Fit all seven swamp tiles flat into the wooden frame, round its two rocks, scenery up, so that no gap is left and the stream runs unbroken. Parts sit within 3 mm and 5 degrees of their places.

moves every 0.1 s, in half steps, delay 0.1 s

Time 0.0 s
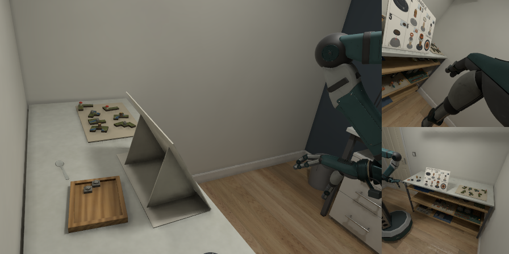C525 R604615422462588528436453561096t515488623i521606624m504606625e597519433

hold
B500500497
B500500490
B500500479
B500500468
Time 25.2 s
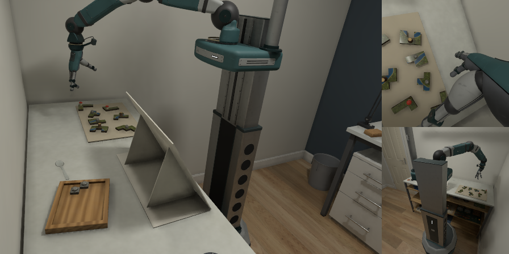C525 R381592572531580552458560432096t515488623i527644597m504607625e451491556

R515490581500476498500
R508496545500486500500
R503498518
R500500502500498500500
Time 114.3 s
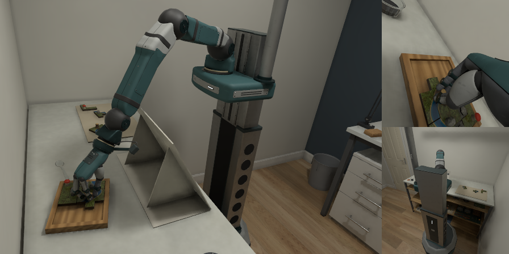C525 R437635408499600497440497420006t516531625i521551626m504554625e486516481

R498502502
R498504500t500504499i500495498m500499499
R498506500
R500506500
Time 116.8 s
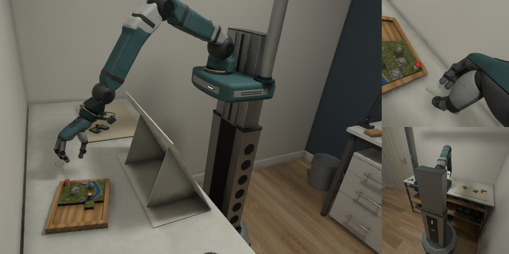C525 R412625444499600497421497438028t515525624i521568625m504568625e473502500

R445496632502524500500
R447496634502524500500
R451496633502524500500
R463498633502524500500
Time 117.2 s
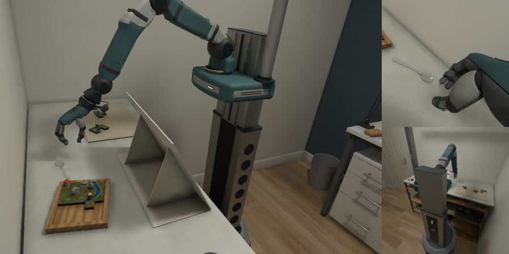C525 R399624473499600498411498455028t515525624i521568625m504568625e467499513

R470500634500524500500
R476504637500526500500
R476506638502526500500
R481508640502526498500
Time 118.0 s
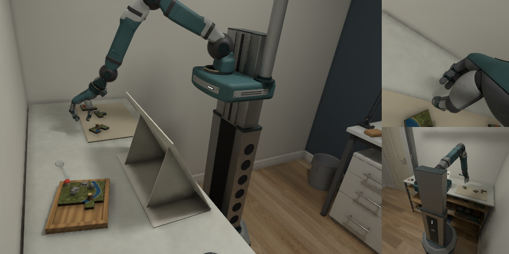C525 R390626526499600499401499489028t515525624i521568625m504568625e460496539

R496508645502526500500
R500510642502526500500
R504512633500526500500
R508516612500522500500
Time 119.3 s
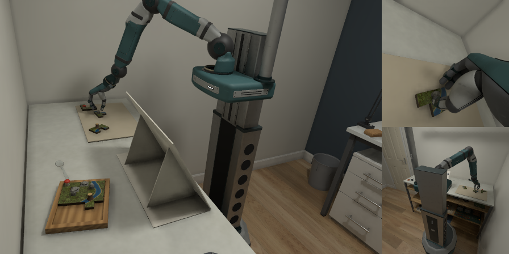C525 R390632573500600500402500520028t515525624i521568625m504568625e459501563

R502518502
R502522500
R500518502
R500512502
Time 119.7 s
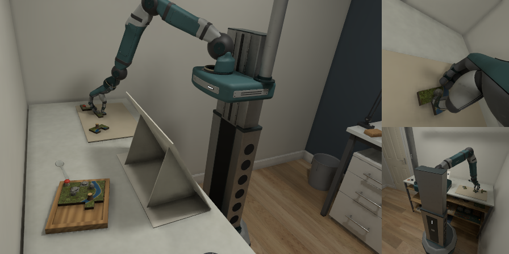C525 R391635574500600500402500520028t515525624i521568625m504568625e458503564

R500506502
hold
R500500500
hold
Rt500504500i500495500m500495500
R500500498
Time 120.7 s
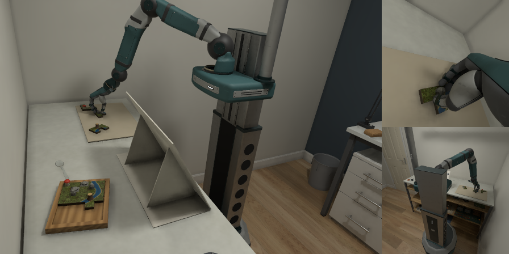C525 R391637574500600500402500520020t515529624i521564625m504563625e457505564

Rt500504500i500495500m500494500
Rt500505500i500499500m500494500
Rt500505500m500494500
R500500500t500502499i500497499m500499499
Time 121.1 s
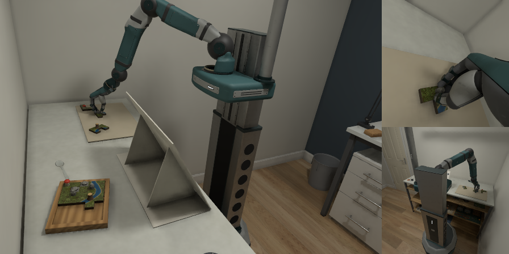C525 R391637574500600500402500520010t515532625i521559626m504555626e457505564

Rt501506498i500494498m501499498
hold
R500498500
R500492500t500505499i499495499m500499500
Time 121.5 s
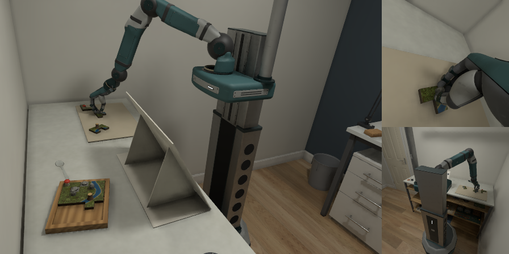C525 R391637574500600500402500520008t515533624i522558625m504554625e457505564

R500482500
R500470500
R500464500
R502468500
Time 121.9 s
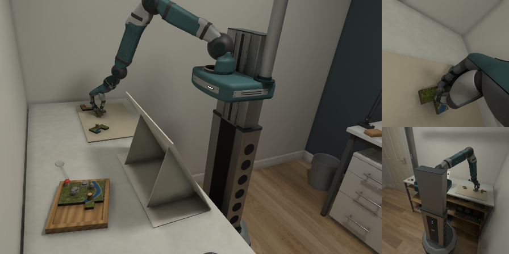C525 R391632574499600500402499520008t514533625i521558626m504554625e459502563

R502476498t501506498
Rm500498499
R500494500
hold
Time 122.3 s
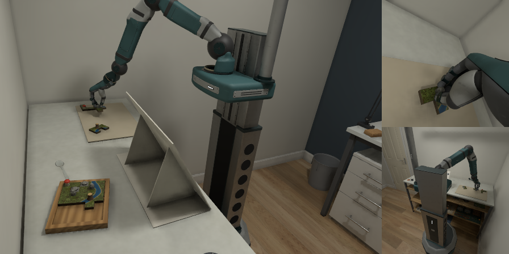C525 R391628573500600500402500520008t515533624i521558626m504554625e460498563

hold
R501494492500498500500
R500486478500496500500
R500480445500490500500m500499500
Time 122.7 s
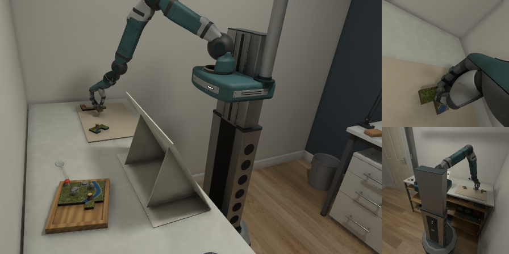C525 R391627572500600500402500519008t515533624i521558626m504554625e461498563

R502480412500482500500
R501480382500476500500
R503482363500474500500
R502484357500472500500t502507498i500494498m500498499
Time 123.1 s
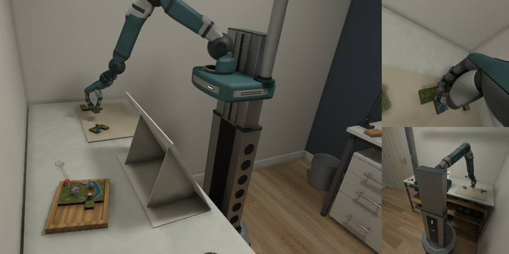C525 R391623554500600500400500506008t515533624i521558626m504554626e462494555

R506486357500472500500
R509490358498472500500
R513494357498474500500
R517498359500472500500
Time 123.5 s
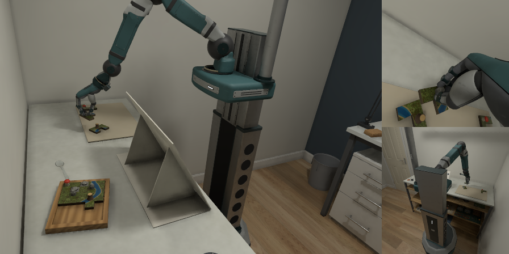C525 R392621526499600500401499487007t515533624i522558626m504553625e463492540

R519500360500472500500
R521498360500472500500
R521496360498474500500
R525496361498474500500
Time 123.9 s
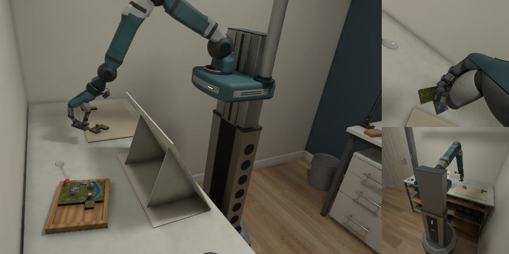C525 R396621498499600501405499467007t515533624i522558626m504553625e465492527

R528498363498474500500
R535500359498474500500
R543504356498474500500
R546506360498474500500
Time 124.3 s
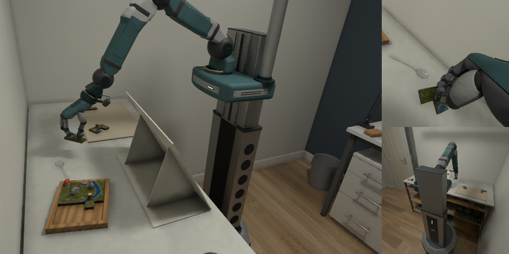C525 R402620471499600500413499451007t515533624i522558626m504553625e469495514

R546508362498476500500
R549508365498476500500
R551506365498476500500
R554504364498476500500
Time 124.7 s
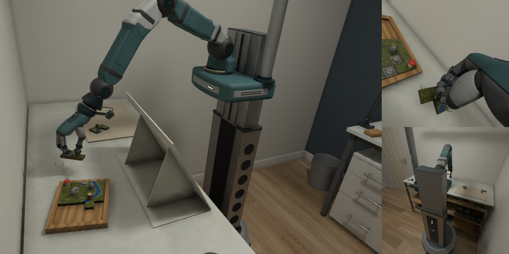C525 R411622443499600500423499436007t515533624i522558626m504553625e474500501

R557504366498478500500
R559506369498478500500
R560510373498478500500
R557516380498480500500
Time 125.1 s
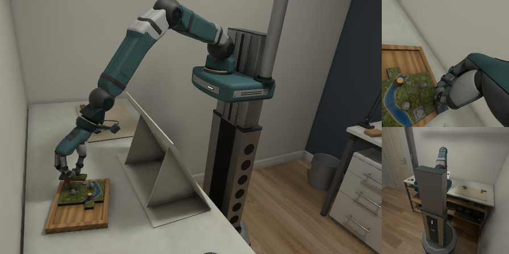C525 R422623416499600499434499425007t515533624i522558626m504553625e480508489

R553520389498482500500
R540526418498488500500
R527530448498492500500
R514530475t500507499m500499500
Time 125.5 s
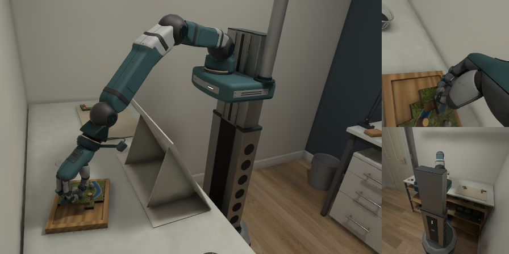C525 R431627398499600499442498418007t515533624i522558626m504553625e485520480

R504522491
R502512498
R500504500498500500500
hold
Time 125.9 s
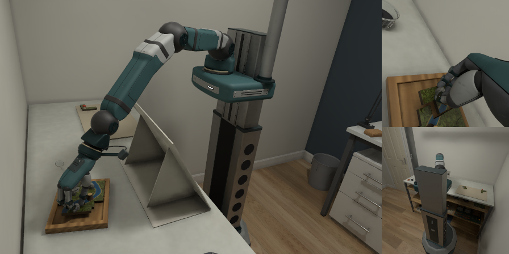C525 R432632394499600498443498418007t515533625i522558626m504554626e486526478

hold
hold
R501500504497504496500
R499502506497508494500
R499504506497508494500
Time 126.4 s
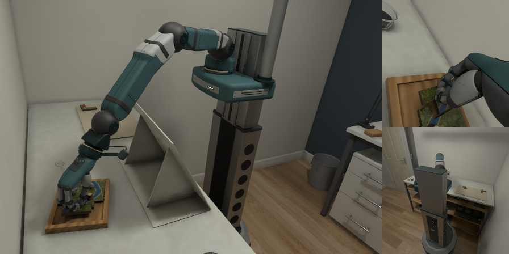C525 R432632395499600497442497419007t514533625i522558626m504554626e486526479

R500508502
R500510500
R500508500
R500506502
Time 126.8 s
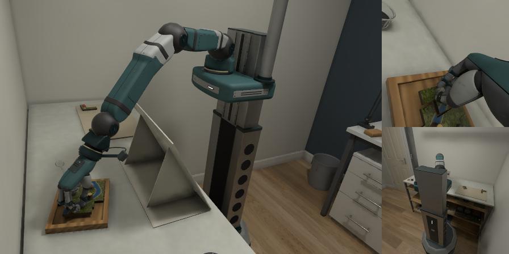C525 R433634395501600496439498420007t514533625i522558626m504554626e486526479

R503506504
R503506504
R503506504
R503506504
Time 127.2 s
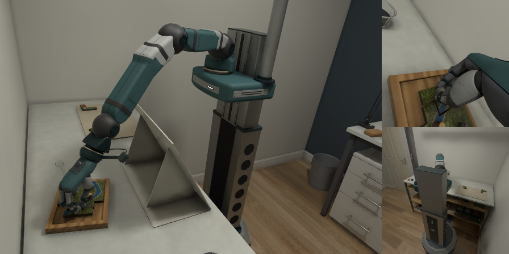C525 R433635395501600496439498420007t514533625i522558626m504554626e486527478

R505506503500498500500
R504506501
R502508500
hold
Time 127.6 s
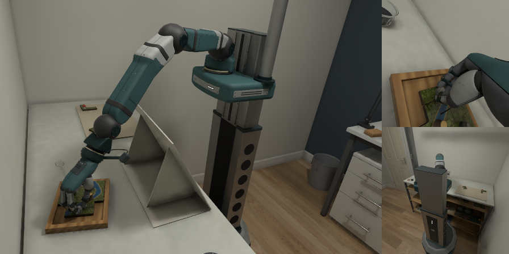C525 R433635396501600496440497420007t514534625i522558626m504554626e486527478

Rt502506498i499494498m501498499
hold
R500506502
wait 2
R500502500500500500500t502505498i499496498m500499499
R500504502t501502500i500498500
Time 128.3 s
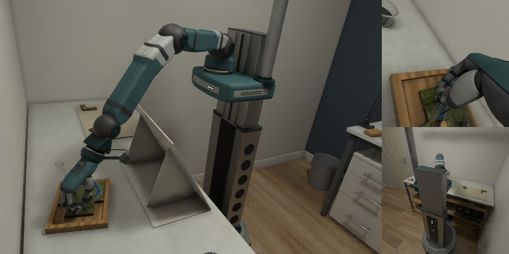C525 R433635396501600496440497420007t515533624i521558626m504554626e486527478

Rt500499500i500501500m500501500
Rt500497500i500503500m500503500
R500496502t500494500i500505499m500505500
R501484504t500488500i500511499m500513499
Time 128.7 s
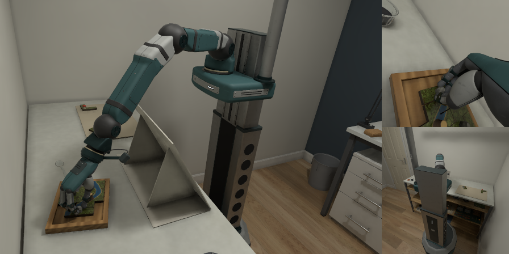C525 R433636396501600496440497420010t515533624i521560626m504556625e486527478

R492468514500502500500m500514500
R481462530500506500500t500497500i500505500m500509500
R464466559500510500500
R452476584502514500500
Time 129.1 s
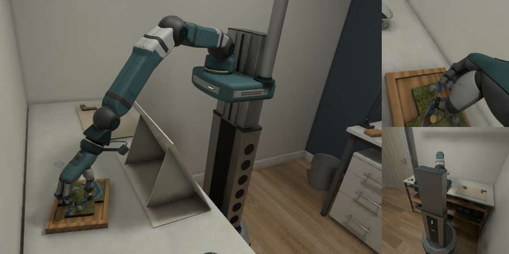C525 R432630399501600496439497421032t515522624i522569625m504569625e485521480

R448480603502516500500
R447482613502518500500
R449486621502518500500
R449492623502520500500
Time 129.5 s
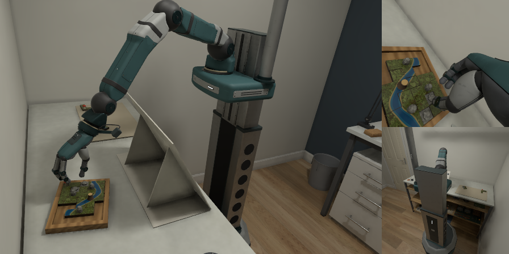C525 R422626418500600496430498428029t515525624i522569625m504569625e480510488

R447496622502520500500
R445496622502520500500
R447498623502520500500
R448498627502522500500
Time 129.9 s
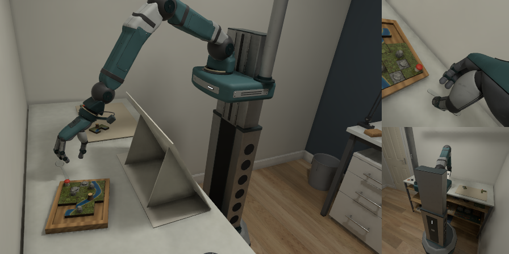C525 R411624445500600497420498440029t515525624i522569625m504569625e474503499

R455502630502522500500
R459504632502522500500
R469506632502522500500
R475504633502522500500
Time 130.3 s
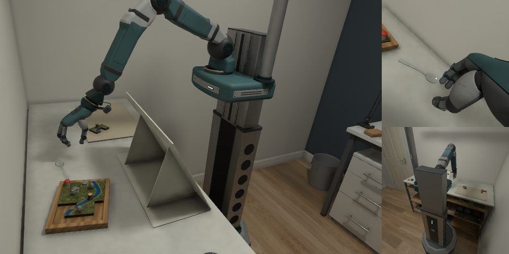C525 R402625471499600498411499454029t515525624i522569625m504569625e469499510

R480504634502524500500
R486508635502524500500
R492510632502524500500
R499508630502524500500
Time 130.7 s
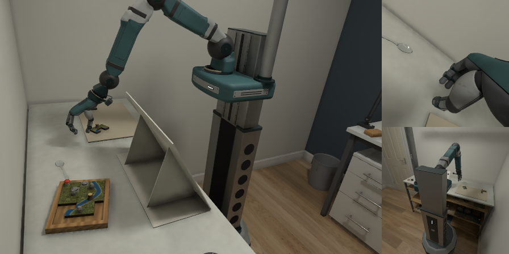C525 R399626498500600499405499469029t515525624i522569625m504569625e465496522

R507508629502524498500
R513510628502524500500
R512516612502520500500
R508522588502516500500
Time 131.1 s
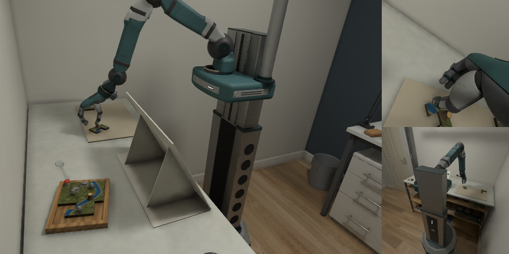C525 R401628523500600499401500485029t515525624i522569625m504569625e462494535

R504522556502510500500
R503518530
hold
hold
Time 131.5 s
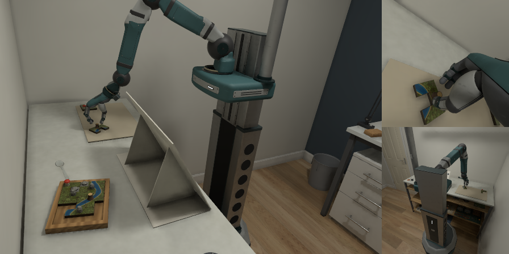C525 R402632532500600500400500491029t515525624i522569625m504569625e460496541

hold
R500504502
R501510504
R499518504500502500500
R499520504
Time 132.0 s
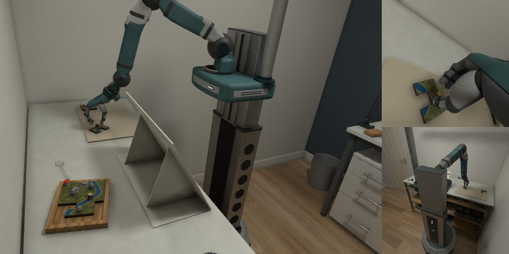C525 R402633533500600500400500491029t515525624i522569625m504569625e460497541

R499518504
R499512504
R500508502
hold
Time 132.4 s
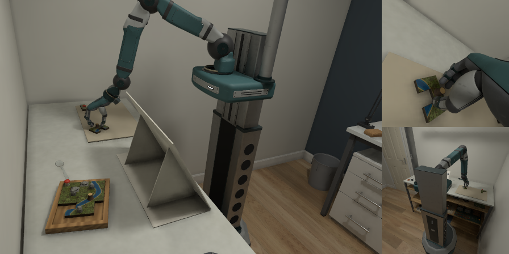C525 R402636533500600500400500492029t515525624i522569625m504569625e458500542

hold
R500498498t501505500i500496500m500495500
hold
R500498498i500496500m500495500
Rt500504500i500496500m500495500
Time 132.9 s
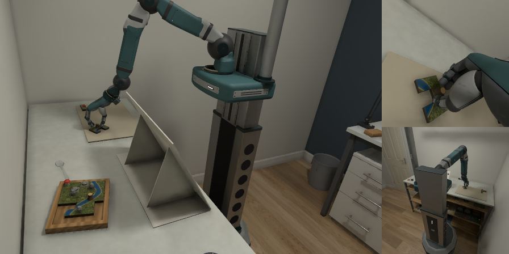C525 R402637533500600500400500492025t515527624i522567625m504567625e458500542

Rt500503500i500496500m500495500
Rt500503500i500496500m500495500
Rt500504500i500495500m500495500
Ri500496500m500495500
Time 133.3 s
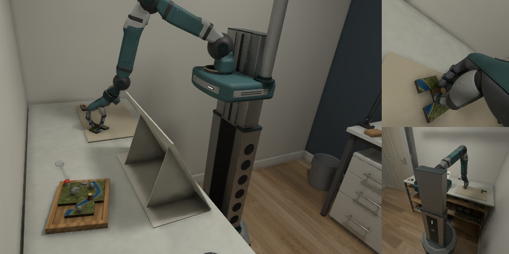C525 R402637533500600500400500492014t515532624i522561625m504560625e458500542

Rt500504500i500495500m500495500
Rt500499500i500495500m500497500
Rt500503499i499498499m500499499
Rt500507497i499497498m500499498
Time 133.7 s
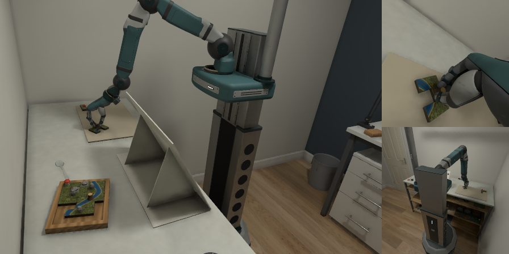C525 R402636533500600500400500492008t515533625i522557626m504555626e458500542

R502494500t500506498i499500499m500500499
R500482498t500506499i500498500m500498500
R500468498i500497499
R500460500t500504499i500496499m500497499
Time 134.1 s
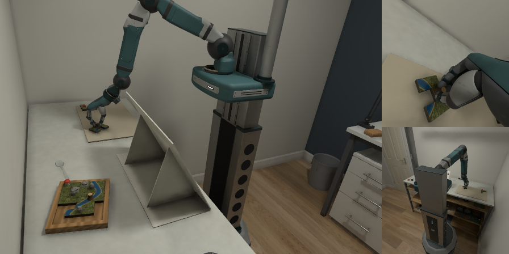C525 R402635533500600500400500492008t515535624i521558625m504556625e459499542

R498464500
R498476500
R498488498
hold
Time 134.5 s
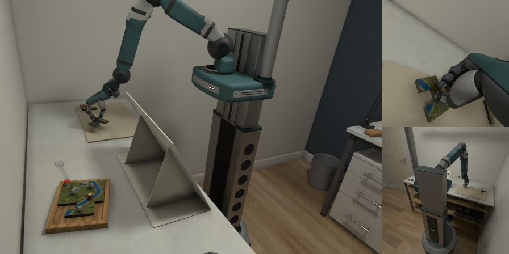C525 R402628533500600500400500492007t515534624i521557625m504555625e462494542

hold
hold
R499494494500498500500
R499486484500496500500
R498478458500490500500
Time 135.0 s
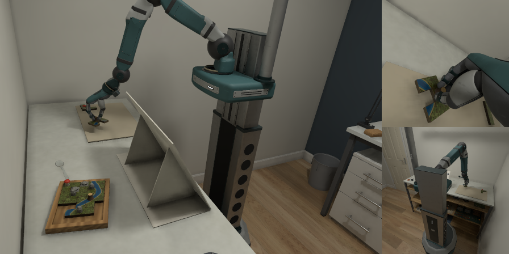C525 R401627533500600500400500492007t515534624i521557625m504555625e462493542

R497474429500486500500
R494478399500480500500
R495484381500478500500
R497488372498476500500
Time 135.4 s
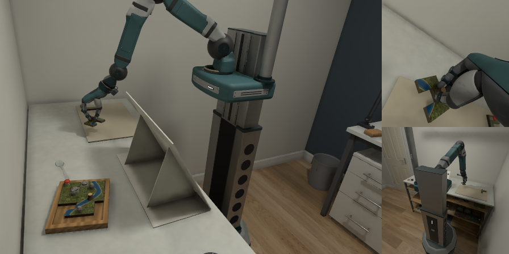C525 R401623520500600500402500482007t515534624i521557625m504555625e465490535

R498488368498476500500t500506499
R504490365498476500500
R509492362498476500500t501507499i500496499
R515496361496478501500
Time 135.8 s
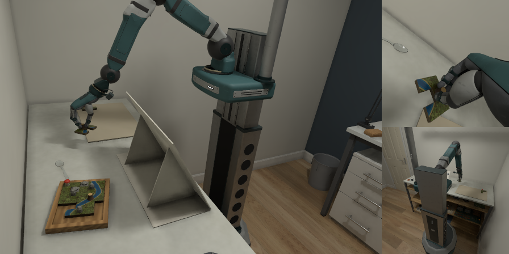C525 R400621494500600499406500466007t515534624i521557625m504555625e467492523

R518500363496478501500
R518500367498478500500t500506498
R517498369498480500500
R521500370496480501500
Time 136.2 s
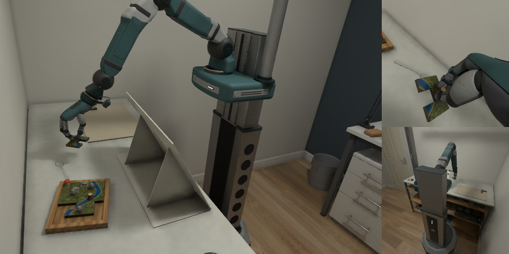C525 R403620467500600498413499451006t516535625i522557626m504556625e470496511

R527504371496480501500
R534504372498480500500
R534502376498482500500
R534504376496482501500
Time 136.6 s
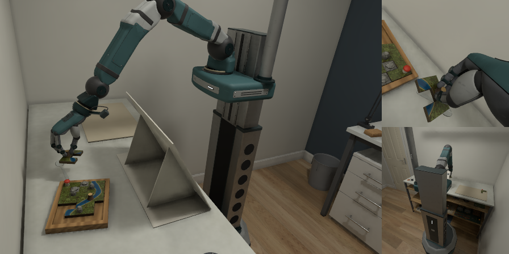C525 R407621441500600497420498440006t515535624i522557626m504556625e474503499

R536508372496484501500
R537510371496484501500
R538512375496484501500
R536516384498486500500
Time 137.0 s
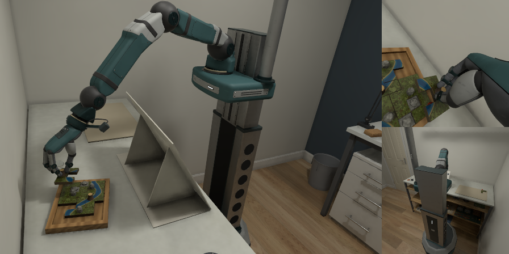C525 R414622415501600496428498430006t515535624i522557626m504556625e478513489

R532524399498488500500
R523530427498492500500
R512534457498496500500
R505528483
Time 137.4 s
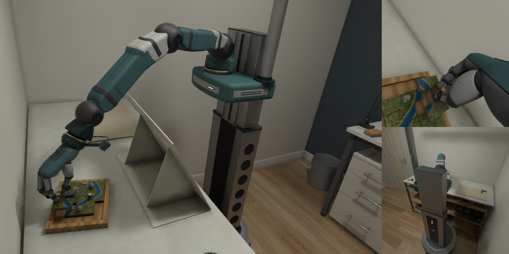C525 R421627395501600495435497424006t515535624i522557626m504556625e482529481

R501522494t500504499i499497499
hold
hold
R498500502
